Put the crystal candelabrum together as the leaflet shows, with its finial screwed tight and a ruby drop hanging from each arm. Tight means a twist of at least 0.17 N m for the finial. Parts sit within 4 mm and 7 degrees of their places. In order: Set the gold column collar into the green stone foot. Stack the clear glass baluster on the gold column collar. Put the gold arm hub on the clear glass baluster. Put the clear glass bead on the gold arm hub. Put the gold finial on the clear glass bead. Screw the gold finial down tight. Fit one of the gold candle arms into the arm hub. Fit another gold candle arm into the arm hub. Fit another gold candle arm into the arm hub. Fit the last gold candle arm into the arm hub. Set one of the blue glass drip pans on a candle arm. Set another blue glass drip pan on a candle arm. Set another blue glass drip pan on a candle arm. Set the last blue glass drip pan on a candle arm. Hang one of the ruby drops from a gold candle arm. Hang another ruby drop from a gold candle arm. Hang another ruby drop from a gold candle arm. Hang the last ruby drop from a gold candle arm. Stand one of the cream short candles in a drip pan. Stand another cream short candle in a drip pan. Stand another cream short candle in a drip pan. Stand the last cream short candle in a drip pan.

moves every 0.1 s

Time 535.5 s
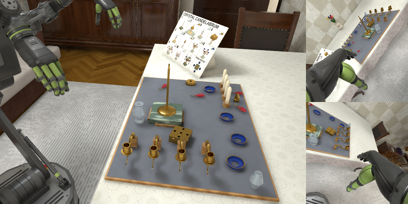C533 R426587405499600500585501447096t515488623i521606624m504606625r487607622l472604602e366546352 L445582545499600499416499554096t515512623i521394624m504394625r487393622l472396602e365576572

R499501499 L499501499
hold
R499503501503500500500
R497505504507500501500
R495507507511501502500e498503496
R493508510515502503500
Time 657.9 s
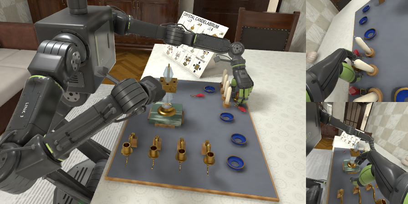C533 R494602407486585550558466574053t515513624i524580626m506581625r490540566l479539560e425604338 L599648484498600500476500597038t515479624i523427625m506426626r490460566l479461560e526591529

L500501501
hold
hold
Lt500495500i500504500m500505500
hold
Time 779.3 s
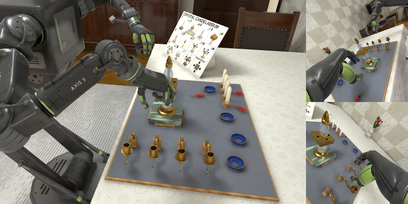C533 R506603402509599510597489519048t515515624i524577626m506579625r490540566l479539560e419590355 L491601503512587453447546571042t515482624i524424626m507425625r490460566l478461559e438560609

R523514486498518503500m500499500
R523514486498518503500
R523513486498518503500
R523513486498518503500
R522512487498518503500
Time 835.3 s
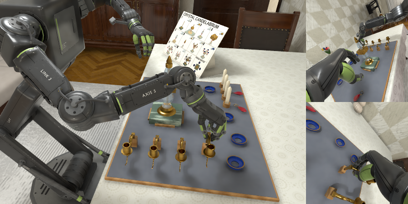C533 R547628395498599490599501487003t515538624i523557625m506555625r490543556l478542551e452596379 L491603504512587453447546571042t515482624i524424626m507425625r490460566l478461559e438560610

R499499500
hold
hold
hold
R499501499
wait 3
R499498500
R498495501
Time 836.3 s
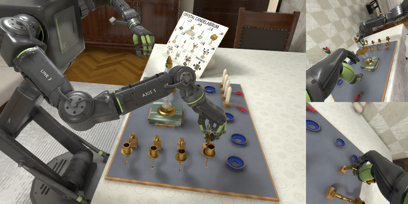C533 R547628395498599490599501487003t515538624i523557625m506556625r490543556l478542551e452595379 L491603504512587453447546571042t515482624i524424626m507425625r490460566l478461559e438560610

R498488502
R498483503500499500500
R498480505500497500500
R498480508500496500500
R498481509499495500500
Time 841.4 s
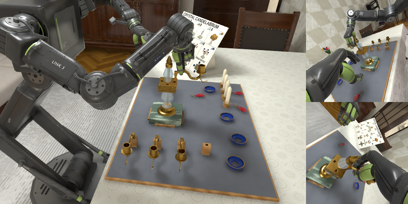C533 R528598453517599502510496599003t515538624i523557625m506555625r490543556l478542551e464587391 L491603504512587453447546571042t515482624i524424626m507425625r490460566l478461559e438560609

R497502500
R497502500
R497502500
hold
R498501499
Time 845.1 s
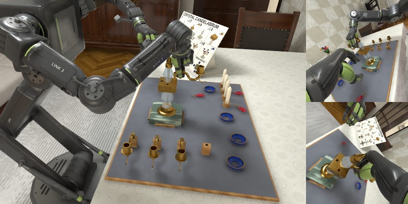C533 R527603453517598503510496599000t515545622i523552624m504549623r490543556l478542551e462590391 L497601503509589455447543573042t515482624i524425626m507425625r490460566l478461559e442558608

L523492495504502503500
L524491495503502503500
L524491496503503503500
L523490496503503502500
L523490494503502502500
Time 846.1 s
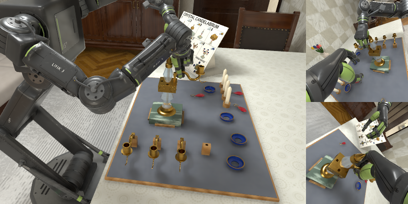C533 R527603453517598502510496599000t515545622i523552624m504549623r490543556l478542551e462590390 L524591499496594466451528583040t515481624i524425626m507426625r490460566l478461559e464550594

L522492491504503503500e521490478
L521493490504502503500
L520493487504502502500
L518494485503503502500
Ri497488495 L517494483503504502500t500499500i500501500m500501500
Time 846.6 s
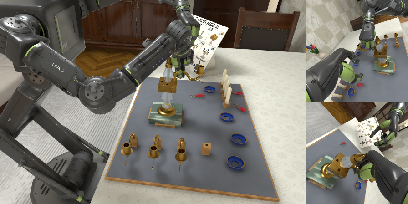C533 R527603453517598503510496599000t515545622i523552624m504549623r490543556l478542551e462590390 L535587492489595472455520587040t515481624i524425626m507426625r490460566l478461559e475547581

L516494481504504502500
L516494480504503502500
Ri498487494 L516494479504503502500e517492464
R497500500 L515496480504503502500
L514495479504504502500
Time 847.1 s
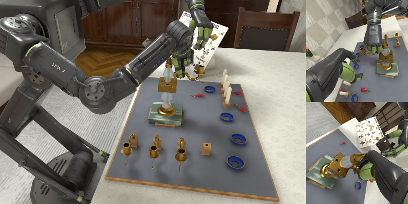C533 R528603453517598503510496599000t515545622i525551624m504549623r490543556l478542551e462590390 L544584482482596480460511591039t515480624i524426626m507427625r490460566l478461559e485545564

Ri496489495m501492496 L513495478503504502500
Rt502517492i496490495 L512495478503503501500
L510496478504503501500
Rt503521489 L508498477503503501500
L505501476503502501500
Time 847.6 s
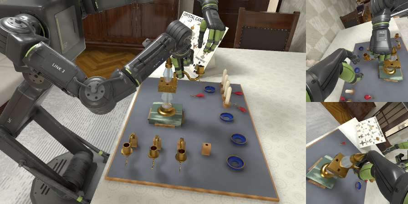C533 R528603453517598503510496599000t516545622i524551624m506549623r490543556l478542551e462590390 L551582470478597487466505594039t515480624i524426626m507427625r490460566l478461559e490545541

Rt503521490 L500503477502502501500
L496503477502502501500
L495505477502502500500
L493507477502501500500
L491508479501501500500
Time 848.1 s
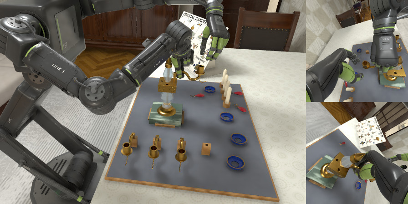C533 R528603453517598503510496599000t516546622i524552624m506549623r490543556l478542551e462590390 L551585458476597492469500595039t515480624i524426626m507427625r490460566l478461559e490548523

Rt502521490m499492495 L491506482501501500500
L492504488
Ri496488495 L492503493
hold
hold
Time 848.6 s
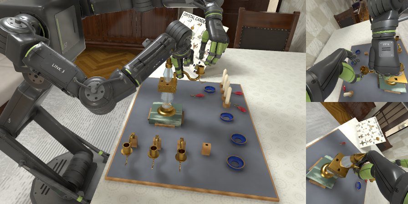C533 R527603453517598503510496599000t517545622i524553625m508548623r490543556l478542551e462590390 L549586452475597492469500595039t515480624i524426626m507427625r490460566l478461559e490549517

Ri497487494
Rt502522489
hold
Ri496488495m497492496
hold
Rt500520490 L495501501
Rt502520490i496487494 L494503501
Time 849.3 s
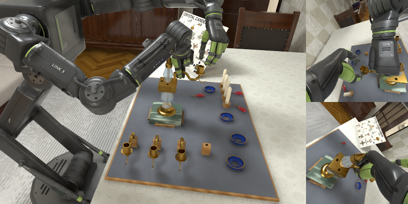C533 R527603453517598503510496599000t515546622i524552625m504548623r490543556l478542551e462590390 L549586452475597492469500595039t515480624i524426626m507427625r490460566l478461559e490549518

L494505501
Ri497486494 L493506500t500499500i500501500
L493507500
L493508500
Rt503520490i495489495 L493508500
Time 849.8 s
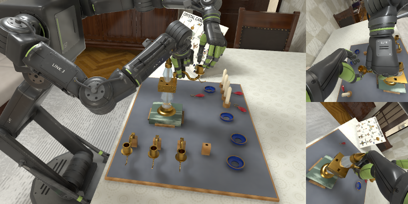C533 R528603453517598503510495599000t516546622i526551625m504547623r490543556l478542551e462590390 L547589452475597492469500595038t515479624i524427626m507427625r490460566l478461559e491550522

L494508500m500501500
L495508500
R497499501500499499500i497486494 L496507500
R497499501 L497507501
Rt504520490 L497506501
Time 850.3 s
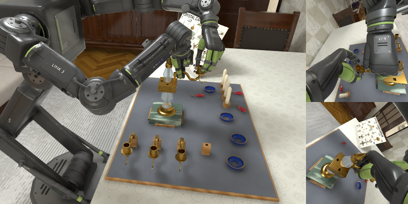C533 R527604453517598503510496599000t514547622i522552625m503547623r490543556l478542551e462590390 L546593451476597492469500595037t515479624i524427626m507427625r490460566l478461559e491552524

L498504501
L498502501
hold
hold
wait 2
L496501502
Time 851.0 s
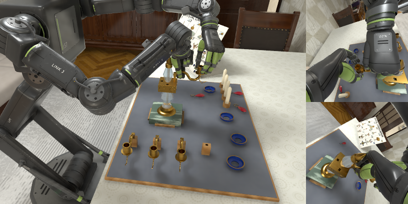C533 R527604453517598503510496599000t514547622i522553625m503547623r490543556l478542551e462590390 L546594451475597492469500595037t515479624i524427626m507428625r490460566l478461559e491552524

L495500502
hold
hold
hold
L498501500t500497500i500502500m500501500
L498502499t501492499i500505499m499504499r500500499l501500499
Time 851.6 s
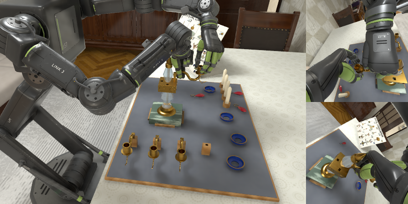C533 R527604453517598503510496599000t514547622i521553625m503547623r490543556l478542551e462590390 L546594452476597492469500595036t515479624i524428626m507428625r490460566l478461559e491552525

L498502499t500496499i500503499m500502499r500499500l501500500
L499501499t501486497i499508499m500507498r500500498l500500499
Lt500497500i500501500m500501500r500500501l500501500
Lt500490498i500504499m500504499r500500498l500500498
Lt499507502i501497501m500497502r500500501l500500501
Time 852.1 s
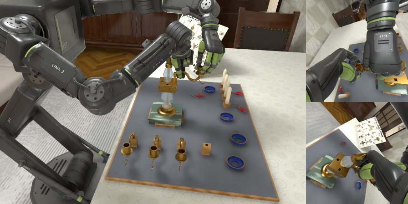C533 R527603452517598503510496599000t514547622i521553625m504547623r490543556l478542551e462590390 L546595451475597492469500595021t516470623i523434625m506433624r490460565l479461558e491553523

Lt499508501
L497501501t499509501i500497501
Lt500496500i500505500m500505500
Lt500494500
Lt500494500i500506500m500506500
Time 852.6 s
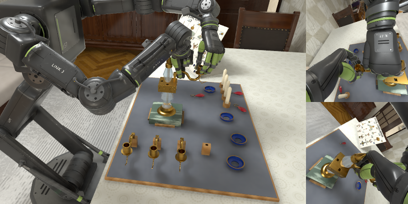C533 R527603453517598503510496599000t514547622i521553625m504547623r490543556l478542551e462590390 L546595451476597492469500595023t515473625i524435626m506435625r490460566l479461559e491553523

Lt500499500i500506500m500505500
Li500506500m500506500
Lm500506500
Lt500496499i499502499m500501499
Lt501484496i499506498m500504498r500500499l500500499
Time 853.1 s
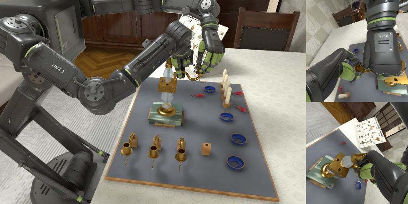C533 R527603453517598503510496599000t514547622i521553625m503547623r490543556l478542551e462590390 L546595451476597492469500595019t515475625i524441626m506440626r490460566l479461560e491553523

Lt503472491i498511496m499509495r500500497l500500497
Lt504466487i497516494m499514493l501500497
Lt504468487r500500497
Li497517493m499515492r500500497l501499498
Ll500500498
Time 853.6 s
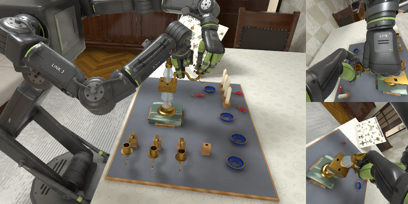C533 R527603453517598503510496599000t514547622i521553625m504547623r490543556l478542551e462590390 L546595451476597492469500595015t515471624i525441626m506440625r490460561l479460555e491553523

Lm499515493r500500497l500500498
Ll500500498
Lr500499497l500499498
Lt502476492i495513495m500512495l500499498
Lt502478492i495512495m500511495r500499498l500499498
Lr500499498
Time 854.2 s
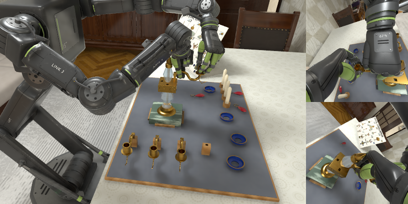C533 R527603453517598503510496599000t514547622i521553625m504547623r490543556l478542551e462590390 L546595451476597492469500595016t515471624i524441626m506440625r490459557l479459552e491553523

Lt502474491i497514495m500512495l500499499
Lt503471489i497515494m500513494r499499499
Lt503468487i497516493m500515493r499498499
Li497517493
Lr500499500
hold
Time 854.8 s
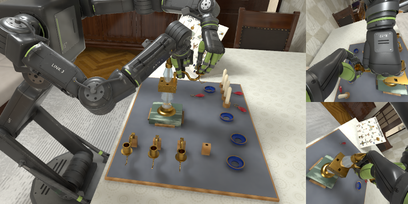C533 R527603453517598503510495599000t514547622i522553625m503547623r490543556l478542551e462590390 L546595451476597492469500595016t515472624i525442625m507440625r490457556l478458551e491553523

Rt503515493i499488495m501494497
Rt501505498i500496499m501498499
Rt500499500i499501500m500501500
Rt500497500i500503500m499503500
Rt500495500i500504500m499505500
Rt500492501i500506499m499509501r500498504l500498503
Rt500492502i501505499m501509502r500499504l500499503
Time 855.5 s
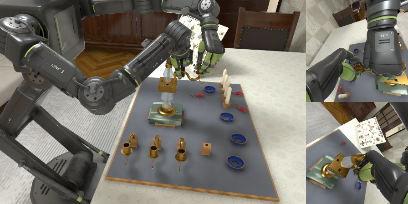C533 R527603453518598503509495599003t515539623i522559625m502555624r490542558l478541552e462590390 L546595451476597492469500595016t515471624i525442625m507440625r490457556l478458551e491553523

Rt500493502i502504500m502507502r500498507l501498506
Rt500490501i502506500m502509501l500499504
Rt500488501i501508501m502511501r500499505l500500503
Rr500500502l500500502
Ri500503500r500500502l501499502
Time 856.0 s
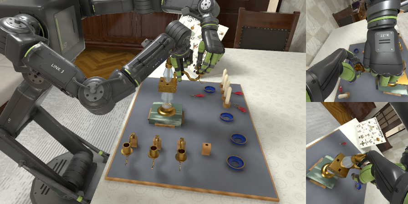C533 R527603453518598503509496599028t515525625i524569626m506569626r490540565l478540558e462590390 L546595451476597492469500595016t515471624i525442625m507440625r490457556l478458551e491553523

Rm501501500l501499502
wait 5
R499501502
hold
hold
hold
hold
L497501502
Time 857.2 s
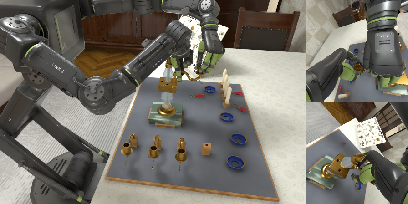C533 R527603453518598503509496599030t515524625i524569625m506569626r490540566l479539560e462590390 L546595451476597492469500595016t515471624i525442625m507440625r490457556l478458551e491553523

L497502502t504468487
L497503502500501499500
L496504502
hold
L497503501
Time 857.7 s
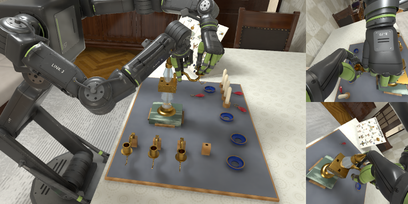C533 R527603453518598503509496599030t515524625i524569625m506569626r490540566l479539560e462590390 L546596451477597492470501595016t515471624i525441625m507440625r490457556l478458551e491553524

hold
hold
hold
L496501502
L496502502
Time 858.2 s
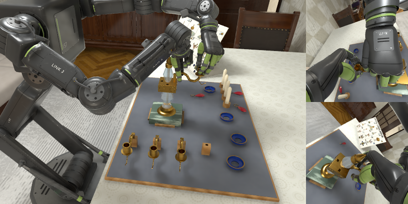C533 R527603453518598503509496599030t515524625i524569625m506569626r490540566l479539560e462590390 L546596451477597492470501595016t516471624i525441625m507440625r490457556l478458551e491553524

R498500501 L497503502
L496503502501500500500
L496504502
L497505502
L497506501500501500500
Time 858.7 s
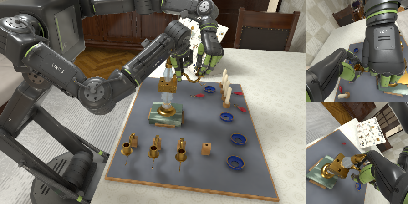C533 R527603453518598503509496599030t515524625i524569625m506569626r490540566l479539560e462590390 L546597451477597492469501595015t516471624i525442625m507440625r490457556l478458551e491554525

L496506501
L496506502
L496506502
Lt503469488i496516494m498517492
L495505502
hold
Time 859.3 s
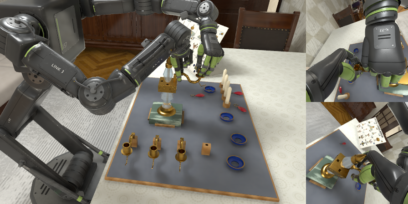C533 R527603453518598503509496599030t515524625i524569625m506569626r490540566l479539560e462590390 L546598450478597492469501595015t516470624i524442626m506440625r490457556l478458551e491554525

hold
R499499501
R499498501 L496504502
R498495501 L496503502
R498492501 L496501502
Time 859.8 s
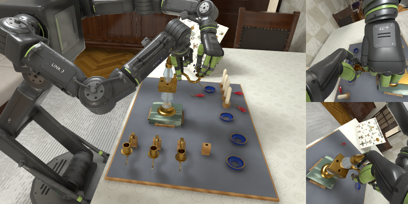C533 R527602453518598503509496599030t515524625i524569625m506569626r490540566l479539560e462590390 L546598451477597492470501595015t516470624i523441626m506440625r490457556l478458551e491554525

R498490501 L496500503t502470488
R498490502 L497500503
R498492502
R499496501
hold
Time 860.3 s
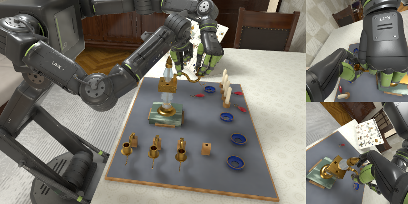C533 R526598453518598503509496599030t515524625i524569625m506569626r490540566l479539560e463587391 L546597451477597492470501595015t516470624i523441626m506440625r490457556l478458551e491554525

R499500501 Lt500470488
hold
L497501502
Rt500506500i500495500m500494500
hold
Rt500506500i500495500m500494500
Rt500505500i500495500m500494500
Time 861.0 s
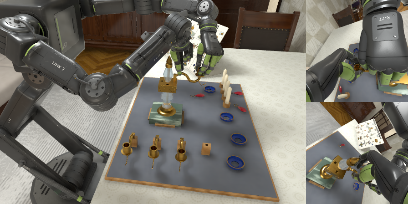C533 R526597453518598503509496599019t515530625i524564625m506563626r490540566l479539560e463587391 L546597451477597492470501595015t516470624i523441626m506440625r490457556l478458551e491554525

Rt500505500i500495500m500494500
Rt500505500i500495500m500494500 Lt499471488
Rt500505500i500495500m500494500
Rt500505500i500495500m500494500
Rt500505500i500495500m500495500
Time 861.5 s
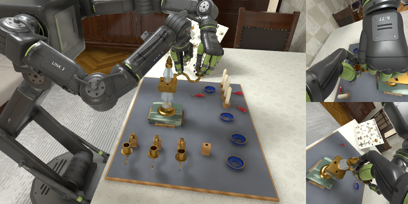C533 R526597453518598503509495599002t515538625i524556626m506554626r490540566l479539560e463587391 L546597451477597492470501595015t516470624i523441626m506440625r490457556l478458551e491554525

Rt500506500i500494500m500498499
R499501500t501507497i499497498m499495497r500500499
Rr500500498l500500498
Ri499500499r500500497
Lt498471489
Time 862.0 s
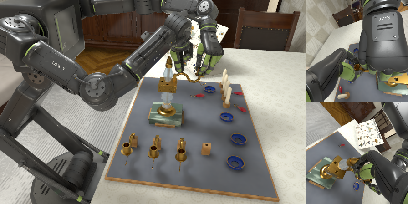C533 R526597453518598503509495599000t515543623i523553625m506552626r490540564l479539558e463587391 L546597451477597492469501595015t516470624i523441626m506440625r490457556l478458551e491554525

Rm500496498l500501499
Rr500501499
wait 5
R499502500
R498504500 Lt497471488
R498506500
R499507499
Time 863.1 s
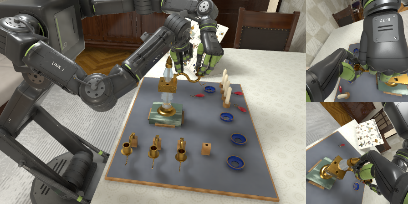C533 R526598454518598503509495599000t515543623i523553625m506553625r490541563l479540557e463588391 L546597451477597492469501595015t515470624i523441626m506440625r490457556l478458551e491554525

R499507498
R499508498
R499509498 L498502502
R499510498
R499510499 L499503502
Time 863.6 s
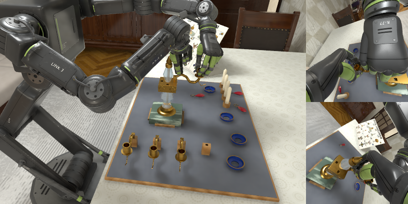C533 R526600453518598503509495599000t515543623i523553625m506554626r490541563l479540557e463589390 L545598451477597492470500595015t515470624i523441626m506440626r490457556l478458551e491554525

R500508499 L499502502
R500507499 L500501502
R500507499 L500501503
R500507499 L500501503
R501507499 L500501503t496471488i498516493m499517491
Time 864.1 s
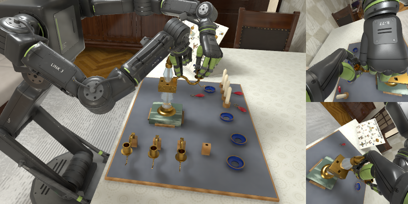C533 R526601453518598503509495599000t515543623i523553625m506554626r490541563l479540557e462590390 L545599451477597492470500595015t515470624i523441626m506440626r490457556l478458551e492555525

hold
hold
R500505499 Li497513495
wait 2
L501500502
R500506499 L501501502
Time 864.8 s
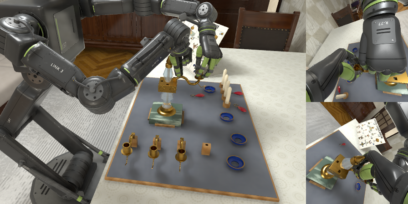C533 R526602453518598503509495599000t515543623i523553625m506554626r490541563l479540557e462590390 L545600451477597492470500595013t514470624i525444625m504439625r490457556l478458551e492555525

L501501502
R500507499 L501502502
R500508499 L501503502t498472489i496511495m501519490
R500509499 L501503503
R500509499 L501504503
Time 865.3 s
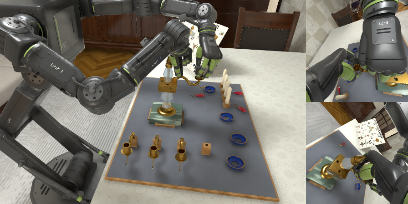C533 R526602453519598504509495599000t515543623i523553625m506554626r490541563l479540557e462590390 L545600451477597492470501595013t514470624i525444625m504439625r490457556l478458551e492556525

R500510499
L501504503
R500511499
hold
L500504504
hold
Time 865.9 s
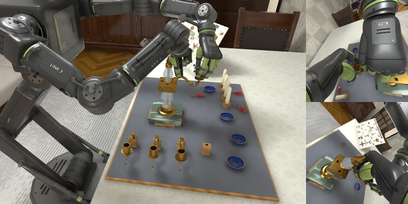C533 R526602453519598504509495599000t515543623i523553625m506554625r490541563l479540557e462591390 L545600451478597492470501595013t513469624i525444625m504438625r490457556l478458551e492556525

Lm501518491
hold
R499509499 L501504503
R499507499
R499503499 L500503503
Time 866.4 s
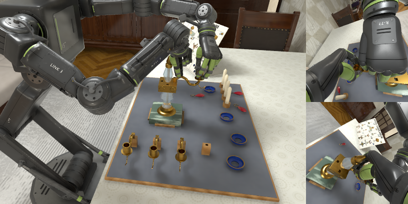C533 R526602453519598503509495599000t515543623i523553625m506554626r490541563l479540557e462590390 L545600450477597492470501595013t514469624i525444625m507438625r490457556l478458551e492556525

R499499499 L500502504
R499495500 L500501504
R499491500 L500500503
R499489500 L500499503
R499490502t501504499m500496498l500500499 Lt500473489i496512495m498520490
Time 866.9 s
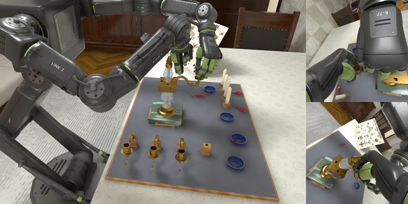C533 R526598453518598503509495599000t515543623i523553625m506551625r490541563l479540557e463588390 L545600450477597492470500595013t513469624i525444625m506438625r490457556l478458551e492556525

R499493502t501505499i499498499 L500498504
R499496502t501506498i499497499m500496498r499500499
R500499501t501507497i499496498m499495497 Lt501472489m503520489
Rt501509497m499494497r500500499l500500499
Rt501509496i499495498r500500499
Rt501510496m500494497r500501498
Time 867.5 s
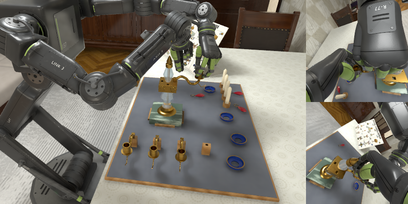C533 R526596453518598503509496599000t515544623i523553624m506550625r490541561l478540555e464587391 L544600451477597493471500596011t512470624i523447624m499440624r490457556l478458551e492555526

Rt501511496i499494498m500493497l501500499 Lt501478492i499507497m506518490
Rt501512495 L501500502t500492498i500502499m502505498
Rt502513494i499493497m499492496r500500499 Lt499501500i500499500m496500500
Rt502514494l500501499 L498500502t499502500i500497500m493499500
Rt502515494i498492497m499491495 Lt500504500i500495500m497496500
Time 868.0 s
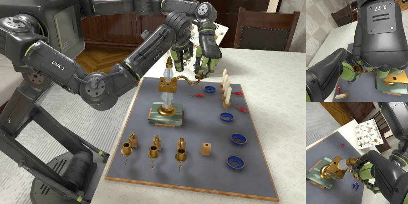C533 R526596453518598503509496599000t516545622i524552624m506550625r490541560l479540554e464587391 L545600451477597493470500595016t513472624i524444624m500438625r490457556l478458551e492555526

Rt502516493m499491495r500501499 L499500502t501514500i500480501m499482500r500502503l500502504
Rt502517492i497491496l500500499 L499498501t502512500i500476500m504483500l500501503
Rt502518492m498490495r500500499 L498494501t502507500i499481500m504491500r500502506l501502505
Rt502519491i498490496m498490494r500500499 L498490501i500495500m505499500r500500504l501500503
Rt502520490i498489495m498489493r500500499l500500499 L498487501i500502501m504501500r500500503l500500503
